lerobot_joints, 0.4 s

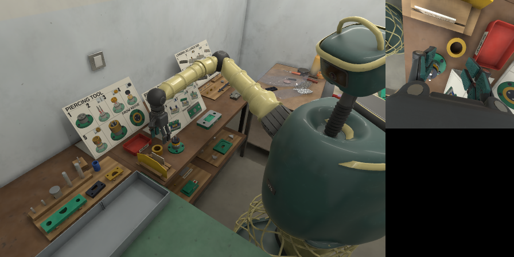R joints 137 77 45 122 99 86 0, 574 -442 108, 0 0 -100, 65 -76 0, 68. Torso joints 530. Base. Camera 605 436 866, -17 -76 -63, -98 22 0
{"j1.pos": 137.1, "j2.pos": 77.4, "j3.pos": 45.4, "j4.pos": 121.6, "j5.pos": 98.8, "j6.pos": 86.4, "j7.pos": -0.2, "grip.pos": 61, "t1.pos": 530.3, "forward.pos": 0.0, "left.pos": 0.0, "turn_left.pos": 0.0}

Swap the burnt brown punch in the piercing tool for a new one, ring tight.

{"j1.pos": 140.4, "j2.pos": 84.0, "j3.pos": 45.3, "j4.pos": 126.9, "j5.pos": 97.1, "j6.pos": 91.6, "j7.pos": 0.7, "grip.pos": 61, "t1.pos": 530.3, "forward.pos": 0.0, "left.pos": 0.0, "turn_left.pos": 0.0}
